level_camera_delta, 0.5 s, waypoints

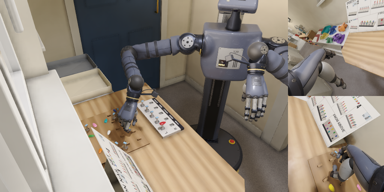R -75 788 809, 1 100 0, -41 1 -91, 14, tips 17 27 107, 17 67 108, 7 44 74, -10 40 66, -21 40 59. L 390 597 720, 0 100 0, 18 0 98, 96, tips 15 12 123, 21 -106 124, 4 -106 125, -13 -107 122, -28 -104 102. Base. Camera 873, -1 59 81, 100 2 0

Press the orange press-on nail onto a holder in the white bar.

R397503454499583501499t500500500i500500500m500500500r500500500l500500500 L500500500
